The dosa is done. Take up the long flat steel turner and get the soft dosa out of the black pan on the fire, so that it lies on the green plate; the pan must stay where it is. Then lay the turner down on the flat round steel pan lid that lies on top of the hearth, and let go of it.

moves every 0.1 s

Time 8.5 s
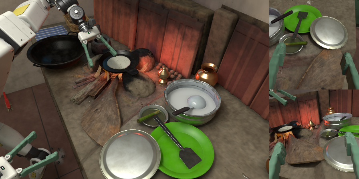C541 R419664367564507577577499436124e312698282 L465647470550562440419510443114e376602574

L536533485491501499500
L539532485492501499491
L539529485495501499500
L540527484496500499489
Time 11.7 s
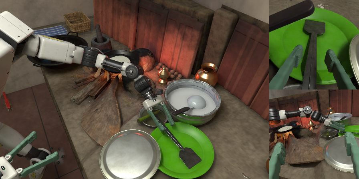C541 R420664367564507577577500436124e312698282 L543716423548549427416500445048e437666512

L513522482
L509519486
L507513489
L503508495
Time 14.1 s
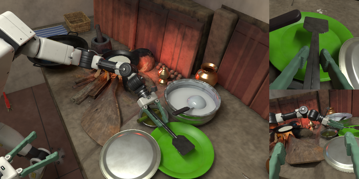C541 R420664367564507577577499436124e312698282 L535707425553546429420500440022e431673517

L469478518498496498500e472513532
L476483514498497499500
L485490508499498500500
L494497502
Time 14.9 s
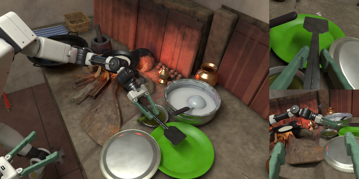C541 R420664367564507577577499436124e312698282 L525701431557544431423500437022e421676529

L487497512500499500500
L477495521499498500500
L467493529499498500500
L462492535500498500500
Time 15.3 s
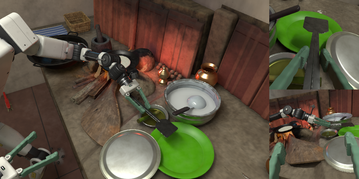C541 R420664367564507577577499436124e312698282 L513699442559544433425500434022e412675540

L461492536500498500500
L463492534500498500500
L466493531500498500500
L470494529500498500500
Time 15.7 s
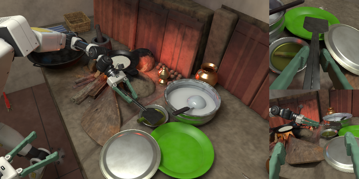C541 R420664367564507577577499436124e312698282 L497695456562545435428500431022e397664558

L475495524500498500500e478463527
L480496520500499501500e486456523
L483497518500499501500e493447519
L484497518500499500500e498437515
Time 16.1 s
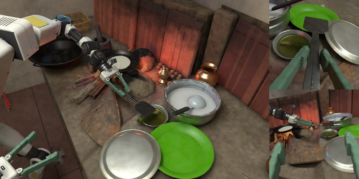C541 R420664367564507577577499436124e312698282 L488694465563545437429500429022e390644569

L483497517500499500500
L483497516500499500500e508432501
L484498517500498500500e509439496
L485497518500498500500e505452494
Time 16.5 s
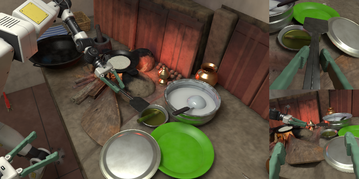C541 R420664367564507577577500436124e312698282 L481693473564546439431500428022e393615570

L482497521500498501500
L476496529501498501500
L471495535501497501500
L469495539501496501500
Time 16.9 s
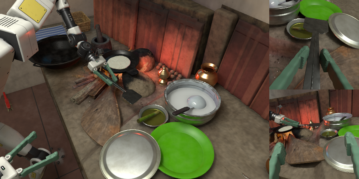C541 R420664367564507577577499436124e312698282 L470691487566548442434499425022e392593566

L468496542501495501500
L468497543500495501500
L469498544501496501500
L471498544501496502500
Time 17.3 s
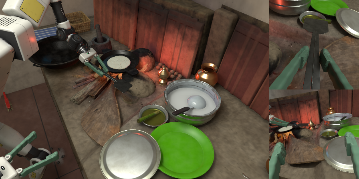C541 R420664367564507577577499436124e312698282 L456689507569550448440499420022e387579562

L472499545501495502500
L472499546501495502500
L473500546501495503500
L474501547501495503500e495493498
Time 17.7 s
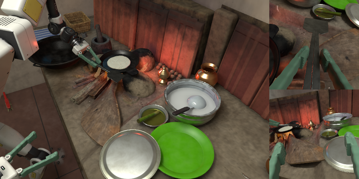C541 R419664367564507577577499436124e312698282 L443688527571554454446498416022e382573560

L475501547502494503500
L475501547502494503500
L474500547501494502500
L474500548501494502500
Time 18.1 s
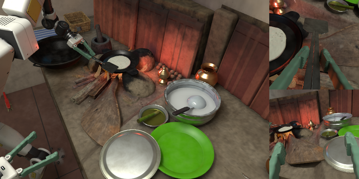C541 R420664367564507577577499436124e312698282 L432687549572557462454498411022e379571560

L475500548502494502500
L476500548502495503500
L476500548502494503500
L476499548502494502500
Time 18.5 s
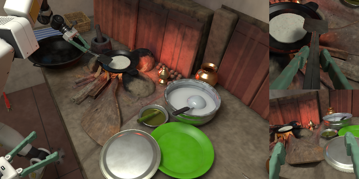C541 R420664367564507577577500436124e312698282 L421687571573562469462499408022e374574563

L475499548502494502500
L476500548502494503500
L478500544502494503500
L483499534501495502500e481506505
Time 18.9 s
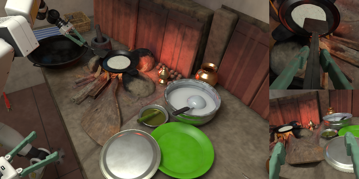C541 R420664367564507577577500436124e312698282 L411687591572565476469499405022e368578566

L489500523501496501500e479502503
L494500512
hold
hold
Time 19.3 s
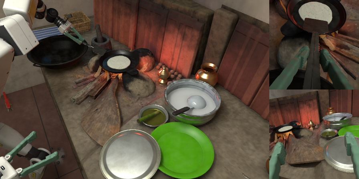C541 R420664367564507577577499436124e312698282 L408687595572566479472500404022e362579567

hold
L503498499501500504500
L505497499503500508500
L509496498504500513500e519471481
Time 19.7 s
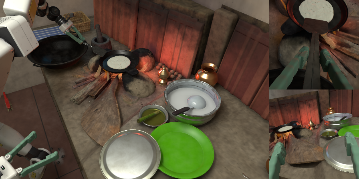C541 R419664367564507577577499436124e312698282 L410687595566572481472500404022e367575564

L512496496504500516500e524467475
L514498495505500517500e535471473
L514503495505500516500
L511511497503500510500
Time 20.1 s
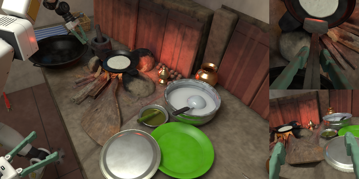C541 R420664367564507577577500436124e312698282 L416687593547587487472500404022e380563554

L507518498
L502519500499500496500
L499516501498500492500
L500515500497500490500
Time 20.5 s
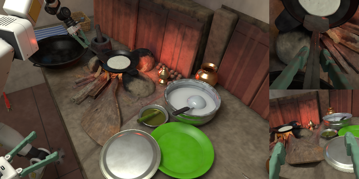C541 R419664367564507577577499436124e312698282 L417695593553584485472500404022e380569558

L503516499497500489500
L506517499497500488500
L510518498497500487500
L516518495496500487500
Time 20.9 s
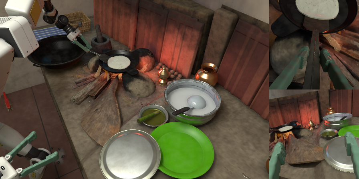C541 R419664367564507577577499436124e312698282 L421703592567571480471500404022e373582567

L522517493497500489500
L528511491498500493500
L533505490499499496500
L535501490
